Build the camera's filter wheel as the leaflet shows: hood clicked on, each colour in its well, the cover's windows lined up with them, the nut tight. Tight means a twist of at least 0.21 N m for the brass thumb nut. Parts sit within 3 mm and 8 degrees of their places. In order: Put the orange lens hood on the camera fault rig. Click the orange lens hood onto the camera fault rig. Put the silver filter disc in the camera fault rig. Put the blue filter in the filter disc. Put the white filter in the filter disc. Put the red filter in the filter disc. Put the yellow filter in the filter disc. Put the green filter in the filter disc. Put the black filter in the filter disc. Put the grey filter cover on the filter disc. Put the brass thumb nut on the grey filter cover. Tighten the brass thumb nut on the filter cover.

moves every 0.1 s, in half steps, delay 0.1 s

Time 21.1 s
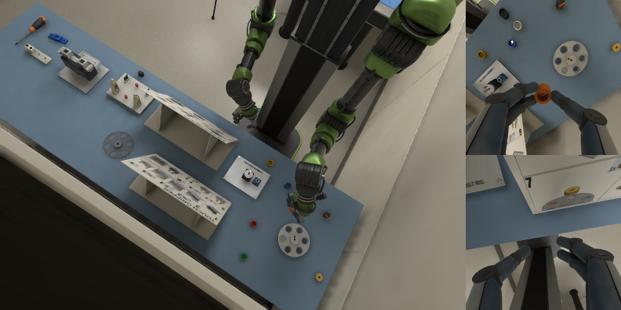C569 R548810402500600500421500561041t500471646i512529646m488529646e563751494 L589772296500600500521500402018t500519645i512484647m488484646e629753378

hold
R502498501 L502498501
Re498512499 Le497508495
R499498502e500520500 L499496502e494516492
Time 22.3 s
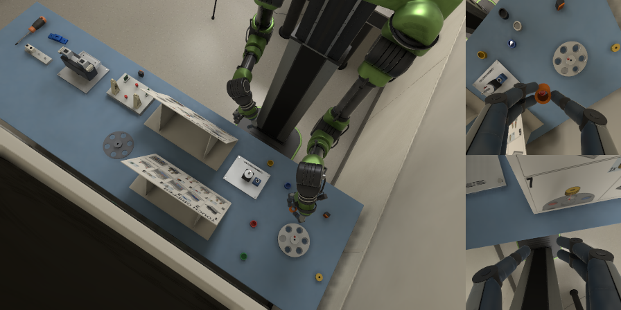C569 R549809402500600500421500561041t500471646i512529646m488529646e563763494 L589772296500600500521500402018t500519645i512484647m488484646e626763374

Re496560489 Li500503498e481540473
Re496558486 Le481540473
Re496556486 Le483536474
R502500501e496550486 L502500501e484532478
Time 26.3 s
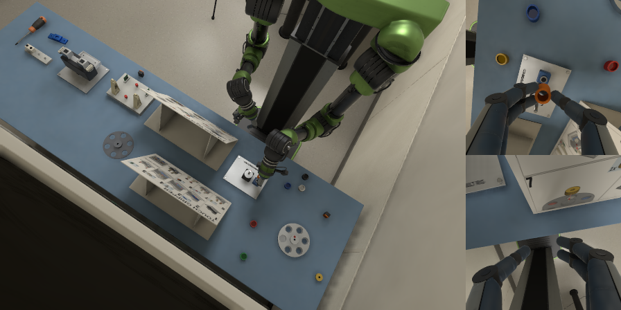C569 R549809402500600500421500561041t500471646i512529646m488529646e561781490 L565801336500600500468500405018t500519645i512484647m488484646e635785395

L500546500
L499562502500500494500
L499560502
L500550503
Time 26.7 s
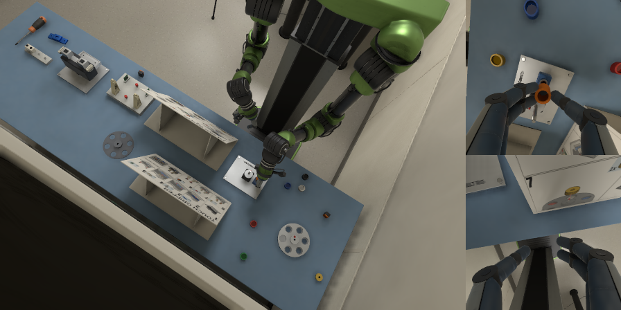C569 R549809402500600500421500561041t500471646i512529646m488529646e561781490 L565808335502600500468501405018t500519645i512484647m488484646e636785396

L502540501500500497500
L502528501
L502520501
L502514501
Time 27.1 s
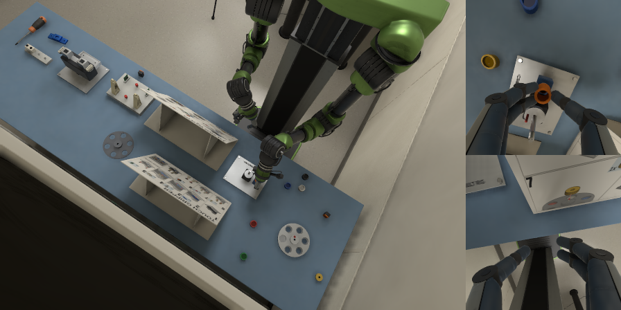C569 R549809402500600500421500561041t500471646i512529646m488529646e561781490 L565815335504600500468502405018t500519645i512484647m488484646e637786397

L502510501499500502500
L502506501
hold
hold
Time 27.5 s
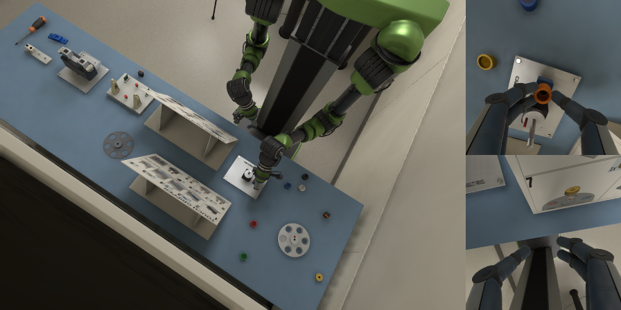C569 R549809402500600500421500561041t500471646i512529646m488529646e561781490 L565817335504600500468501405019t500520645i512484647m488484646e638786397

hold
L502502501t500495499i500505498m500505498
L502508501t500494498m500506498
L502512501i500506498
L502514501t500493498i500505498
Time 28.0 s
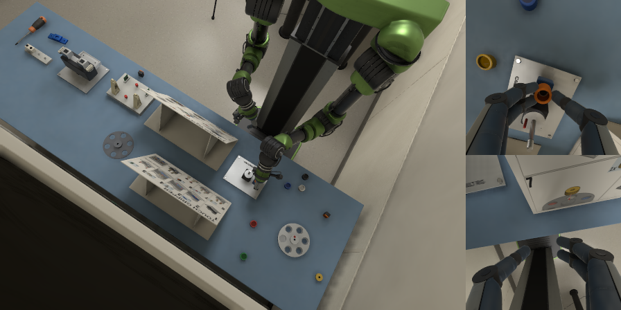C569 R549809402500600500421500561041t500471646i512529646m488529646e561781490 L565817335504600500468501405019t500520645i512484646m488484646e638786397

L502516501
L502520501t500493498i500506498m500506498
L502522501t500492498i500507498m500507498
Lt500490497i500508498
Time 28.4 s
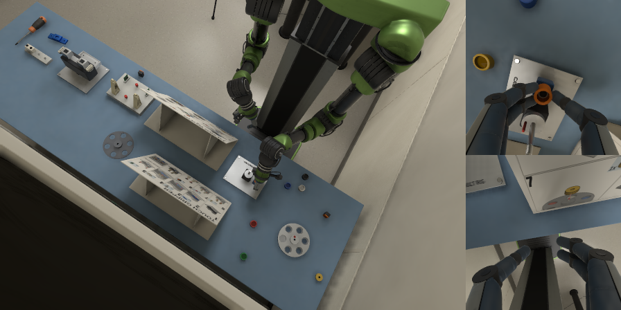C569 R549809402500600500421500561041t500471646i512529646m488529646e561781490 L565819335503600499468501405018t500519645i512484646m488484646e638786398

L502514501
hold
L502504501t500491497
L503496503
L503490503
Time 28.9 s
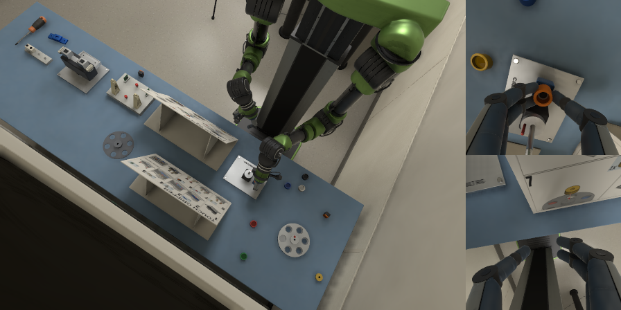C569 R549809402500600500421500561041t500471646i512529646m488529646e561781490 L565820335503600499468501405017t500519645i512484646m488485645e639786398

L503488503
L502486501
L502488501
hold
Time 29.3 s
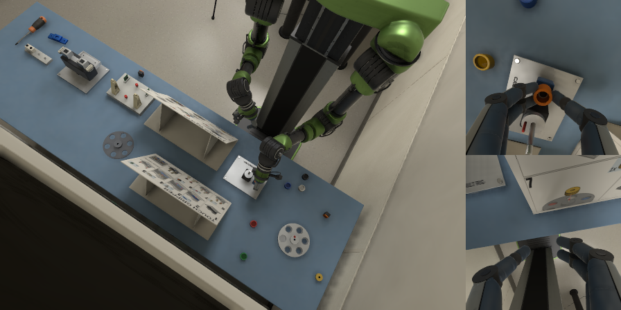C569 R549809402500600500421500561041t500471646i512529646m488529646e561781490 L565818335504600500468501405018t500519645i512484647m488485646e638786398

hold
L502496501
hold
hold
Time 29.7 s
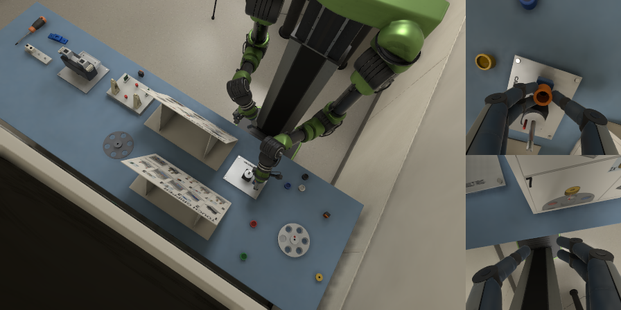C569 R549809402500600500421500561041t500471646i512529646m488529646e561781490 L565818335504600500468501405018t500519645i512484647m488485646e638786397

hold
hold
L502496501
hold
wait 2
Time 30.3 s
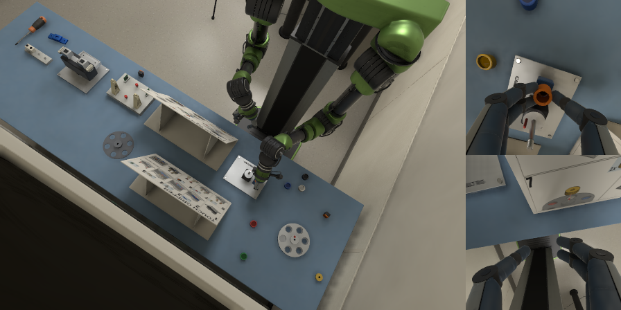C569 R549809402500600500421500561041t500471646i512529646m488529646e561781490 L565817335504600500468501405018t500519645i512484647m488485646e638786397

L502502501
L502506501i500509496
L502510501
L502514501
L502520501
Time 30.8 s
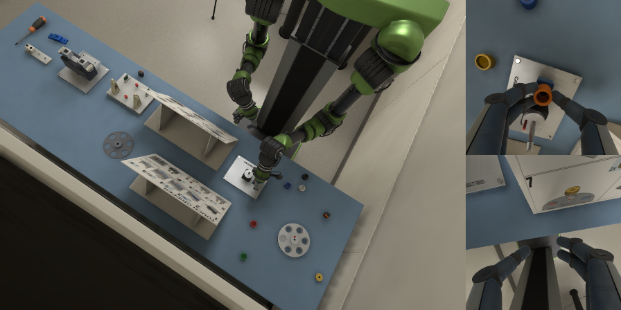C569 R549809402500600500421500561041t500471646i512529646m488529646e561781490 L565818335504600500468501405018t500519645i512484646m488485646e638786398

L503524503
L503520503
L503518503
hold
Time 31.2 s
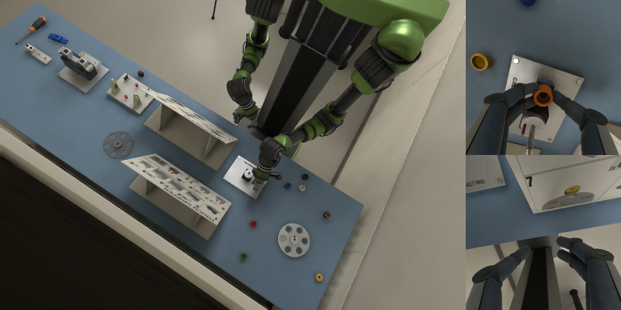C569 R549809402500600500421500561041t500471646i512529646m488529646e561781490 L565820335503600499468500405017t500519645i512485645m488486645e639786398

hold
L503506500t500490497i500507499m500506499
L503494500
L503488500
L502486501
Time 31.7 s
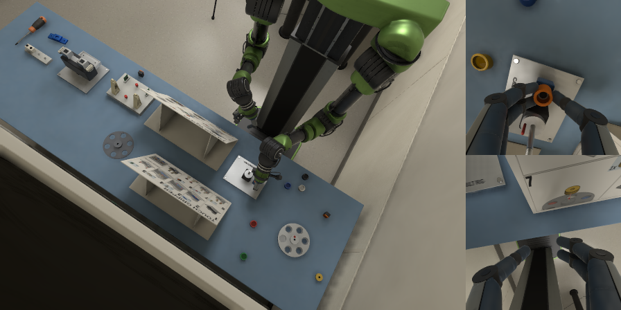C569 R549809402500600500421500561041t500471646i512529646m488529646e561781490 L565819335503600500468501405018t500519644i512484646m488485646e639786398

L503486503t500492498m500506498
L503488503t500495498i500507497m500505498
hold
L502494501t500493498
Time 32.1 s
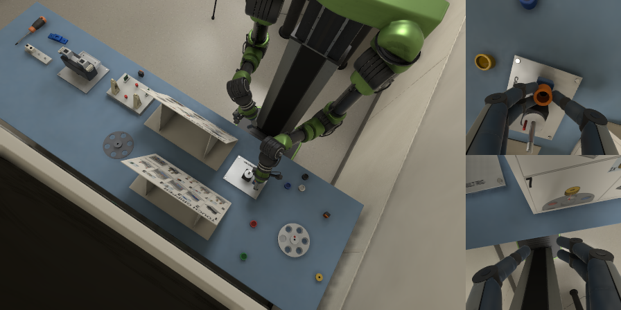C569 R549809402500600500421500561041t500471646i512529646m488529646e561781490 L565818335504600500468501405018t500519645i512484647m488485646e638786398

Lt500491498m500506498
Li500507498
Lt500491497
Lt500493498i500506498m500505499
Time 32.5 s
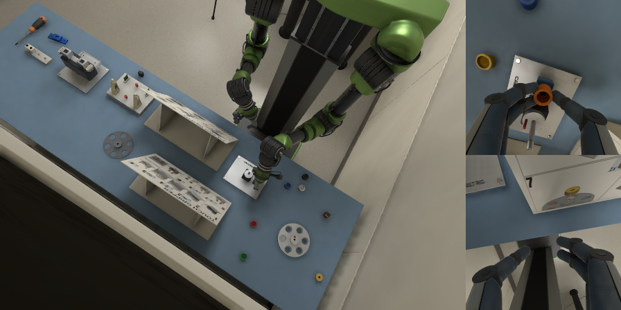C569 R549809402500600500421500561041t500471646i512529646m488529646e561781490 L565818335504600500468501405018t500520645i512484646m488485646e638786398

Lt500494498
L502496501
Lm500505498
hold
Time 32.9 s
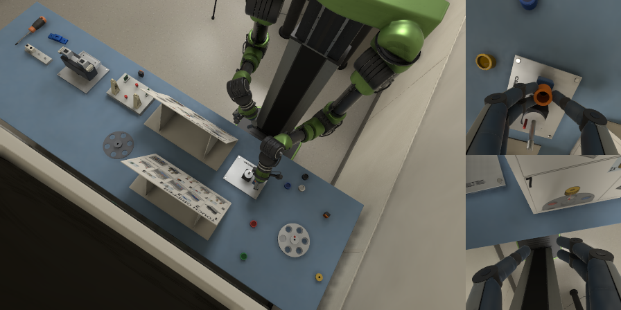C569 R549809402500600500421500561041t500471646i512529646m488529646e561781490 L565817335504600500468501405018t500520645i512484646m488485646e638786397

hold
hold
L502502501
L502506501
L502510501
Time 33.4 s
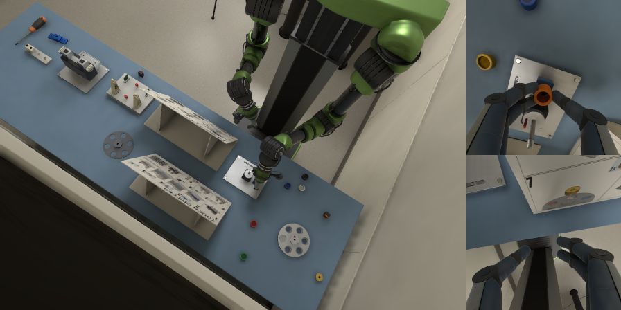C569 R549809402500600500421500561041t500471646i512529646m488529646e561781490 L565817335504600500468501405018t500520645i512484646m488485646e638786397

L502514501
L502522501
L502528501
L503526503
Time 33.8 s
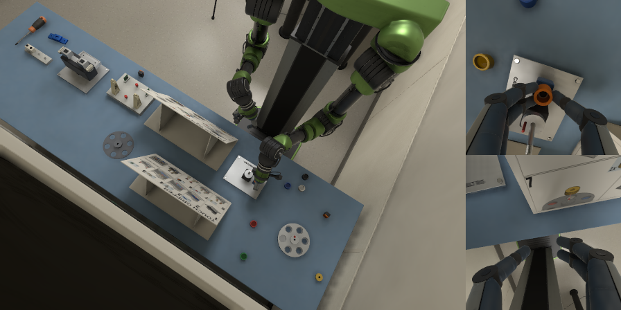C569 R549809402500600500421500561041t500471646i512529646m488529646e561781490 L565819335504600500468501405018t500520645i512484646m488485646e638786398

L503524503
Lt500491497i500507499m500505499
L503520500t500489497i500507499m500505500
L503508500
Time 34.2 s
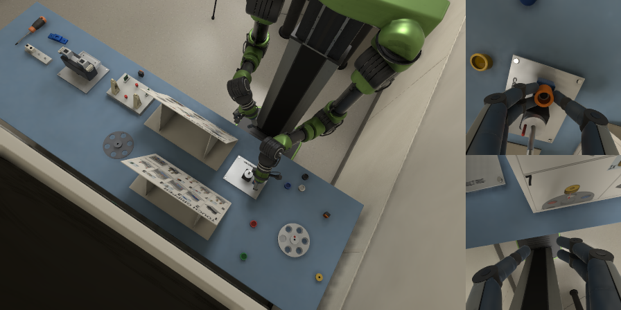C569 R549809402500600500421500561041t500471646i512529646m488529646e561781490 L565820336503600499468500405018t500520645i512485645m488486644e639786398

R500500497 L503494500
L503488500m500505499
L503486500
L502486501
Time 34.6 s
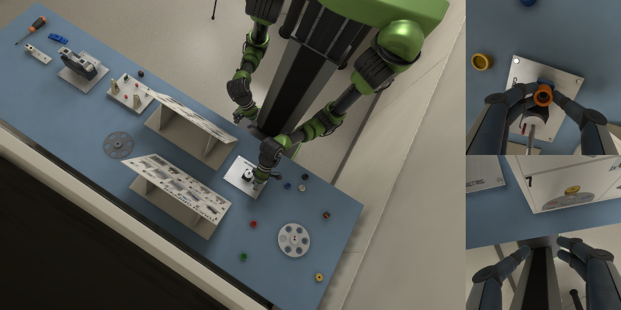C569 R549810402500600500421500561041t500471646i512529646m488529646e561781490 L565820335503600500468501405018t500519645i512484646m488486646e638786398

L503486503t500494498i500507497m500505498
Li500508497m500506498
Li500507497
Lt500493498
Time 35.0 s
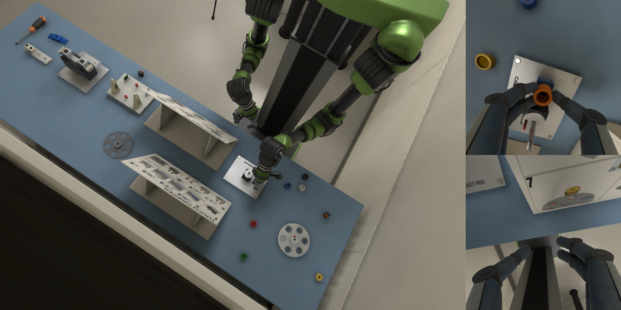C569 R549809402500600500421500561041t500471646i512529646m488529646e561781490 L565818335504600500468501405018t500519645i512484646m488485646e638786398

Lt500491497i500508497m500506498
Lm500507497
hold
Li500509497
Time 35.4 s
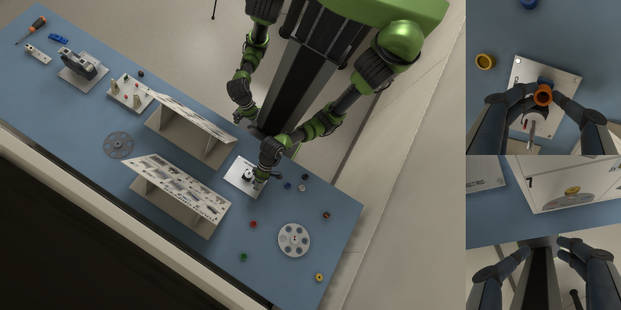C569 R549809402500600500421500561041t500471646i512529646m488529646e561781490 L565818335504600500468501405018t500520645i512484646m488486646e638786398

L502496501t500494498i500506498m500504499
hold
hold
hold
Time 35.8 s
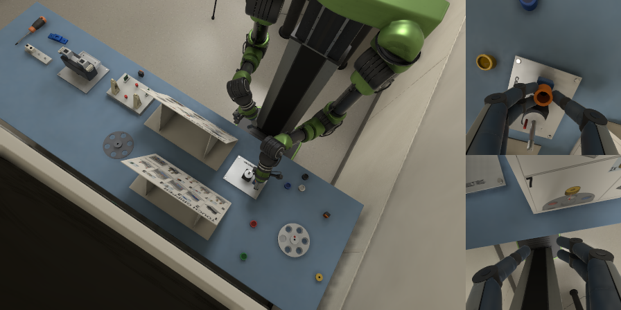C569 R549809402500600500421500561041t500471646i512529646m488529646e561781490 L565817335504600500468501405018t500520645i512484646m488486646e638786398

L502490501
L502484501
L502480501
L502482501
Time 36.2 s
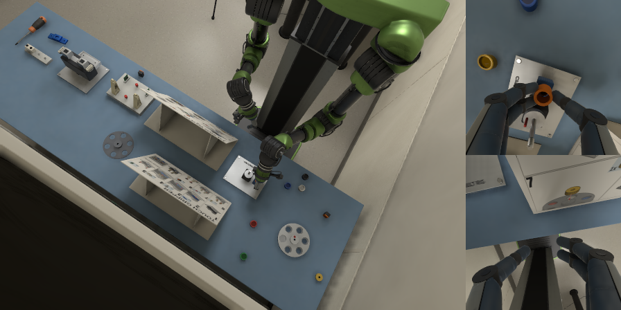C569 R549809402500600500421500561041t500471646i512529646m488529646e561781490 L565817335504600500468501405018t500520645i512484646m488485646e638786397

hold
L500492500
hold
hold
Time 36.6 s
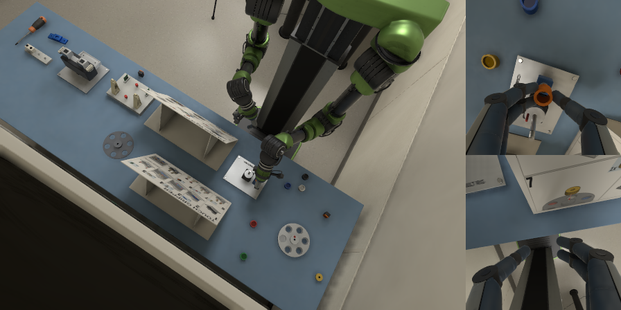C569 R549809402500600500421500561041t500471646i512529646m488529646e561781490 L565814335504600500468501405018t500520645i512484646m488485646e637786397

hold
L500506503
L500512503
L502516504
L500516503
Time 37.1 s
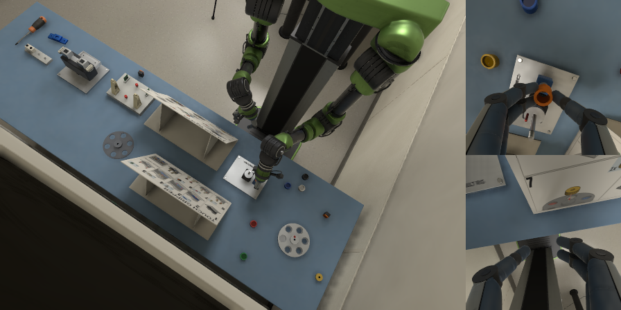C569 R549809402500600500421500561041t500471646i512529646m488529646e561781490 L565815335504600500468501405018t500520645i512484646m488485646e637786397

L500514503
L502512501
L502512501
L502510501
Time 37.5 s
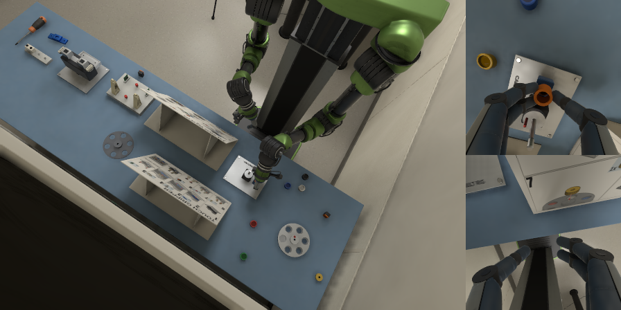C569 R549809402500600500421500561041t500471646i512529646m488529646e561781490 L565817336504600500468501405018t500520645i512484646m488485646e638786397

L502510501
L502508501
hold
hold
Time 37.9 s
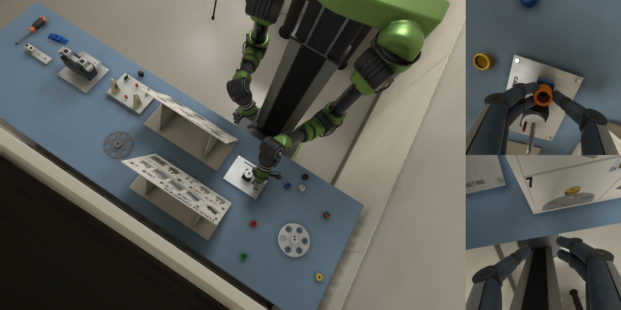C569 R549809402500600500421500561041t500471646i512529646m488529646e561781490 L565819336504600500468501405018t500520645i512484646m488485646e638786398

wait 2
Lt500497499i500503499m500503499
Lt500501500i500501500m500501500
Lt500501500i500498500m500498500
Lt500502500i500497500m500497500
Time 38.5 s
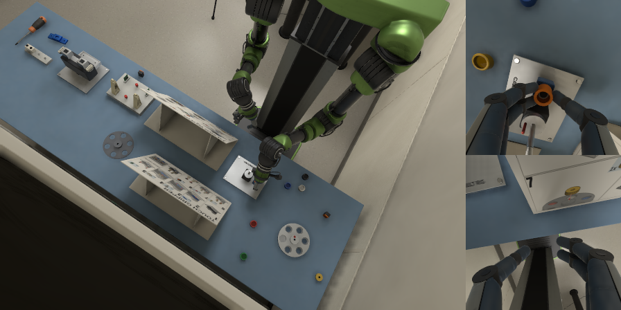C569 R549809402500600500421500561041t500471646i512529646m488529646e561781490 L565819336504600500468501405019t500520645i512484646m488485646e639786398

Lt500503500i500496500m500496500
Lt500503500i500497500m500496500
Li500496500m500495500
Lm500495500
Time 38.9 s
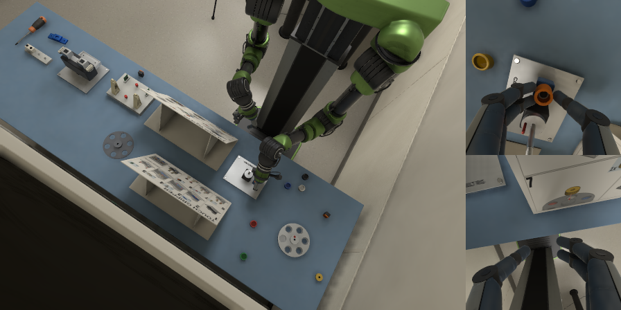C569 R549809402500600500421500561041t500471646i512529646m488529646e561781490 L565819336504600500468501405026t500524645i512480646m488482646e639786398

L502496501i500497500m500496501
L504492498
L504488498
hold
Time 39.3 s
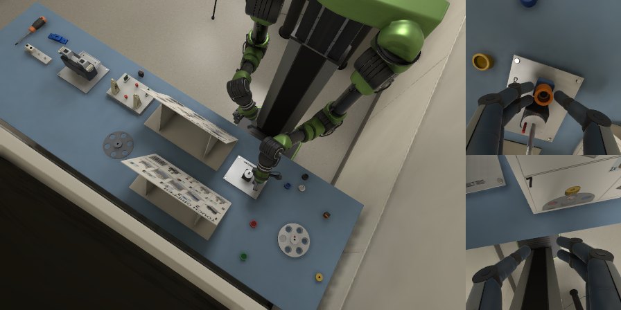C569 R549809402500600500421500561041t500471646i512529646m488529646e561781490 L565819336504600500468501405031t500525645i512477646m488477646e638786398

hold
hold
hold
L501496498t500495500i500505500m500505500
hold
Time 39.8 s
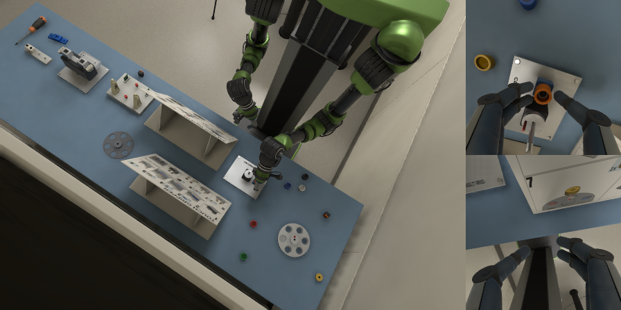C569 R549809402500600500421500561041t500471646i512529646m488529646e561781490 L565818335504600500468501405032t500525645i512476646m488476647e638786398

Lt500495500m500505500
L502496501t500495500i500505500m500505500
Lt500495500m500506500
Lt500501500i500505500m500501499
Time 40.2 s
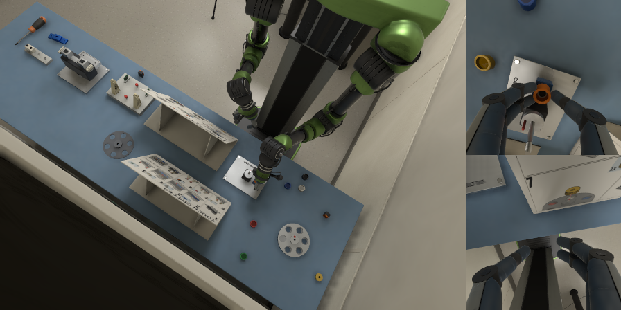C569 R549809402500600500421500561041t500471646i512529646m488529646e561781490 L565818335504600500468501405021t500519645i512482646m488481647e638786397

L502500501t500495498i500503499m500505498
L502504501t500486494i500509496m500511495
L502508501t500477490i500514494m500517494
L502512501t500477489i500516493m500519493
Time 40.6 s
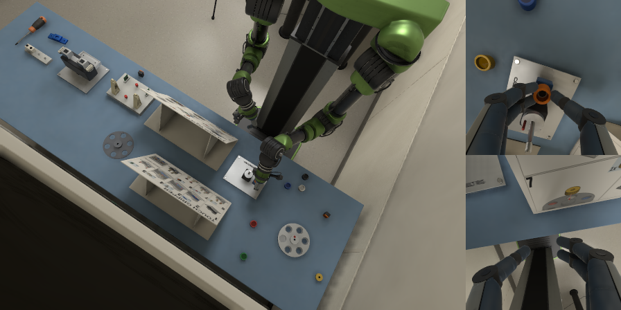C569 R549809402500600500421500561041t500471646i512529646m488529646e561781490 L565818335504600500468501405018t500518645i512484646m488483646e638786397

L502516501
L503520503
L503522503t500480491m500519493
L503522503i500517494
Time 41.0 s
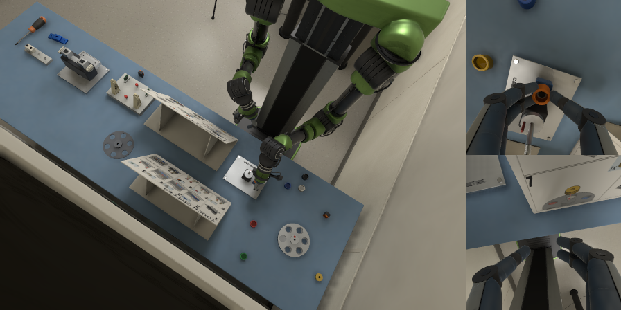C569 R549809402500600500421500561041t500471646i512529646m488529646e561781490 L565819335503600499468500405016t500516644i512484646m488482646e638786398

hold
L503520503
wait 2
L503512503
L503506503
L503500503
L503496503
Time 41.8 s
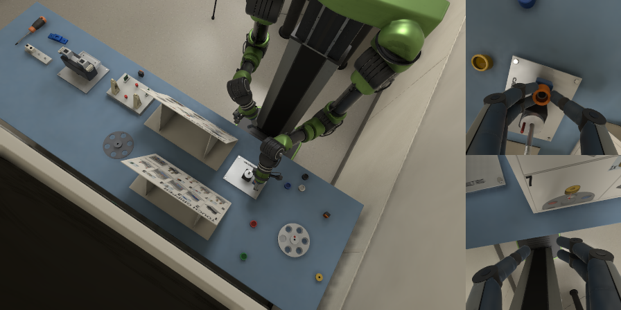C569 R549809402500600500421500561041t500471646i512529646m488529646e561781490 L565819335503600499468500405016t500517644i512484645m488483646e638786398

L503494503
hold
L502494501t500481492i500514495m500516494
Lt500484494i500512496m500514495
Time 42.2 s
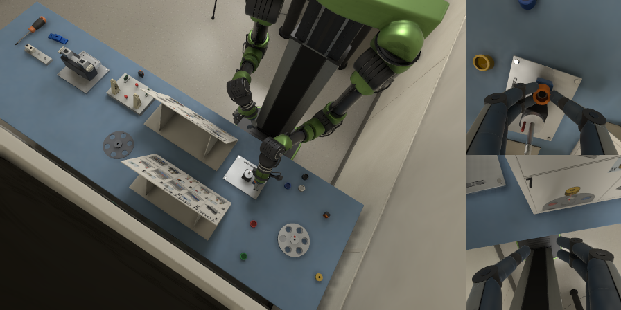C569 R549809402500600500421500561041t500471646i512529646m488529646e561781490 L565818335504600500468501405017t500517644i512484646m488483646e638786398

Lt500482492i500513494m500516494
Lt500480491i500514494
L502496501
hold
Lt500485494i500511496m500513495
hold
L502494501
hold
hold
L503492500
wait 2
L502492501t500487495i500509496m500511496
Lt500496499i500503499m500504499
Lt500501500i500499500m500499500
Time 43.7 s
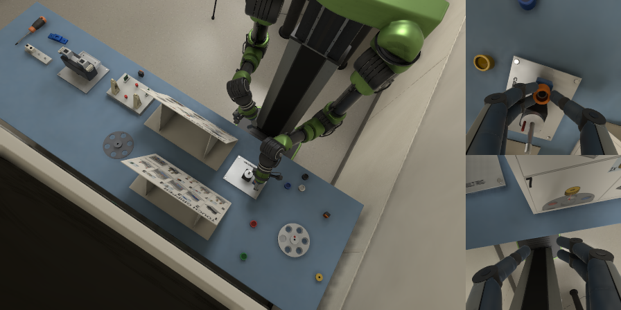C569 R549809402500600500421500561041t500471646i512529646m488529646e561781490 L565818335504600500468501405017t500517645i512484646m488483646e638786398

Lt500502500i500498500m500498500
Lt500503500i500497500m500497500
Lt500504500i500496500m500496500
hold
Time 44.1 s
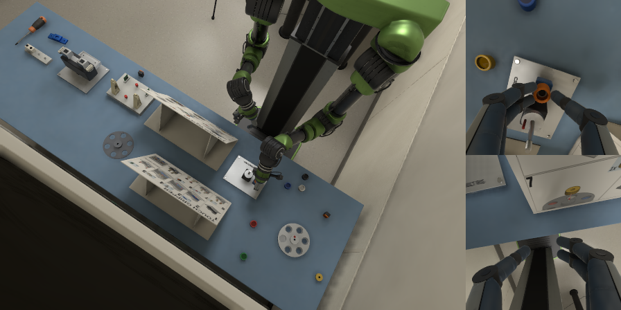C569 R549809402500600500421500561041t500471646i512529646m488529646e561781490 L565817335503600500468501405023t500520645i512481646m488480647e638786397

Li500497500
Lt500502500i500498500
Li500498500
L503494503
L502474501
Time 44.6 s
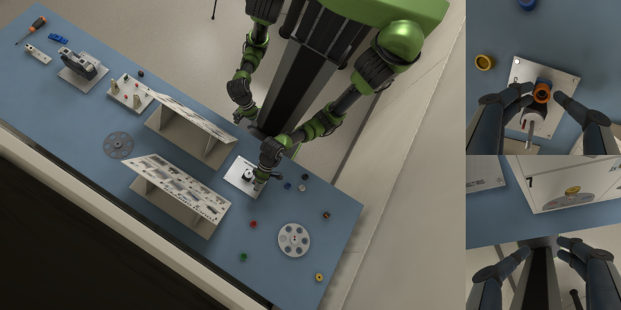C569 R549809402500600500421500561041t500471646i512529646m488529646e561781490 L565817335504600500468501405030t500524645i512477647m488477647e638786397

L499448504
L482420514500500503500
L465406528
L454408537502500504500
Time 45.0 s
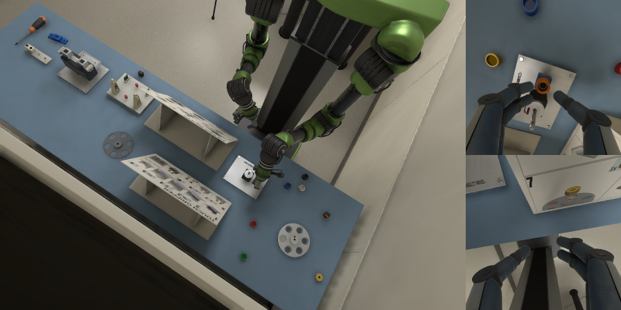C569 R549809402500600500421500561041t500471646i512529646m488529646e561781490 L564809336503600500468501405031t500525645i512476647m488477647e636785396

L450422539502500504500
L461452532502500504500
L473478522
L487496512
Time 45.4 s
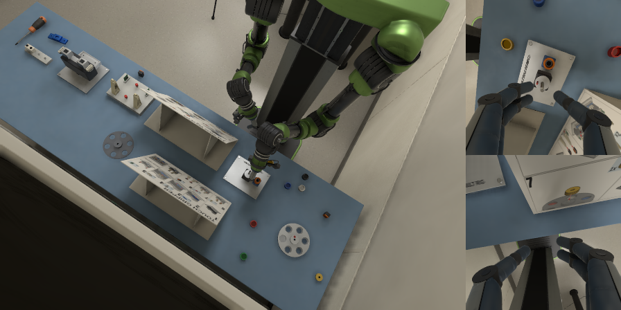C569 R549809402500600500421500561041t500471646i512529646m488529646e561781490 L556797341501600500468500405031t500525645i512476647m488477647e628784393

hold
hold
L502500501
hold
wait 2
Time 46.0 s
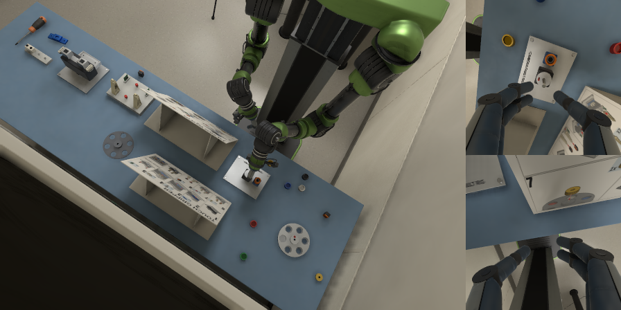C569 R549809402500600500421500561041t500471646i512529646m488529646e561781490 L555797342500600500468501405031t500525645i512476647m488477647e627784393

hold
hold
L503502503
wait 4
Lt500503501i500497501m500497500
Lt500515504i500485503m500485503
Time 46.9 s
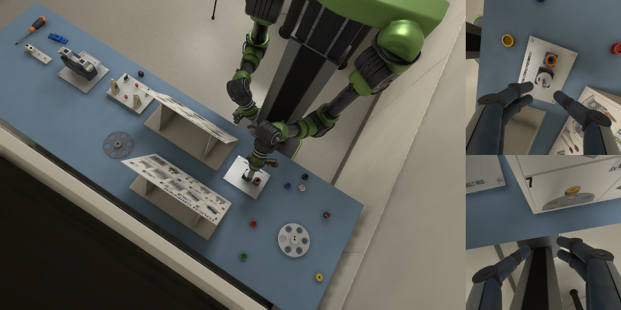C569 R549809402500600500421500561041t500471646i512529646m488529646e561781490 L555798342500600500468501405031t500525645i512476647m488477647e628784393

Lt500533504i500472503m500468503
Lt500542500i500459500m500462500
Lt500532497i500464497m500465497
Lt500520496i500477496m500478496
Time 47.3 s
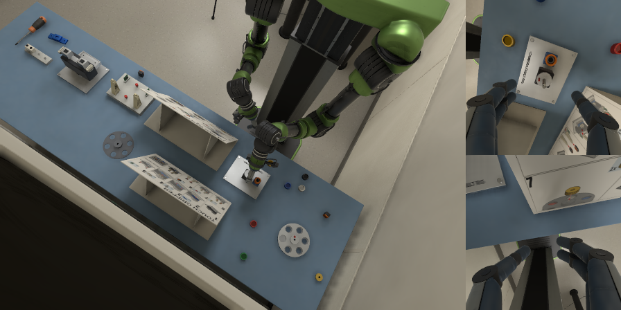C569 R549809402500600500421500561041t500471646i512529646m488529646e561781490 L555798342500600500468501405102t500562649i512442650m488442650e628784393

hold
hold
hold
L515502483499496502500t500492500i500508500m500508500
L529506461499492502500t500488500i500512500m500512500
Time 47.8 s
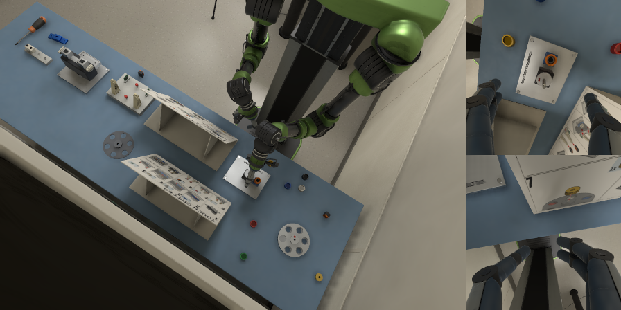C569 R549809402500600500421500561041t500471646i512529646m488529646e561781490 L555798342500600500468501405126t500575646i512427647m488427647e628784393

L550512434500488500500t500489500i500511500m500511500
L562518414500484500500t500490499i500511499m500510499
L572520403500482500500t500490500i500511500m500511500
L576522399500480500500t500490500i500511500m500511500
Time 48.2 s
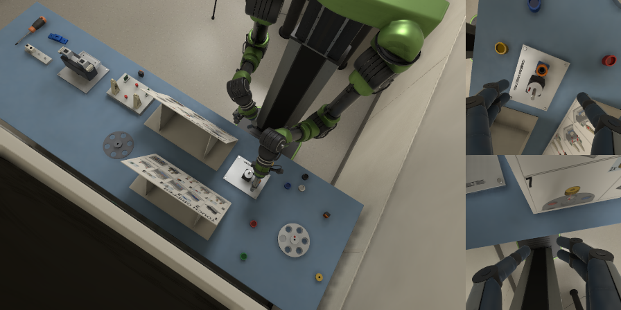C569 R549809402500600500421500561041t500471646i512529646m488529646e561781490 L561800334500600501473501404104t500561646i512441647m488441647e630784392

L578520396498480499500t500489500i500512499m500512500
L577520394497480500500t500489498i500512495m500511495
L577520394497480500500t500489494i500512490m500511491
L577522394497480500500t500488488i500513486m500513485
